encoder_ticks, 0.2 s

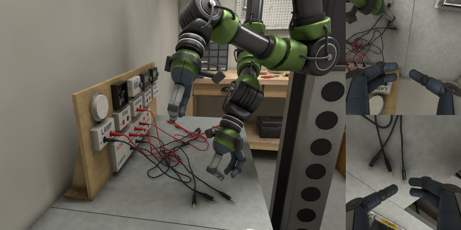R joints -82 14 64 -29 -44 -131, 186 296 866, -2 5 -100, -66 -75 -3, 20, tips 0 -19 129, 12 18 130, -12 19 131. L joints 28 -24 137 -30 -83 -117, 315 390 1075, 22 0 -97, 0 100 0, 20, tips 0 19 129, 12 -18 130, -12 -18 130. Torso joints 809. Base. Camera 225 874 1252, 18 -93 -33, -98 -18 -2
1115,2209,2773,1722,1549,558,20,0,-19,129,12,18,130,-12,19,131,2363,1770,3612,1711,1102,715,20,0,19,129,12,-18,130,-12,-18,130,809,0,0,2048

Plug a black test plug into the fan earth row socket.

1116,2209,2772,1723,1552,559,20,0,-19,129,12,18,130,-12,19,131,2365,1770,3612,1713,1103,714,20,0,19,129,12,-19,130,-12,-19,130,809,0,0,2048
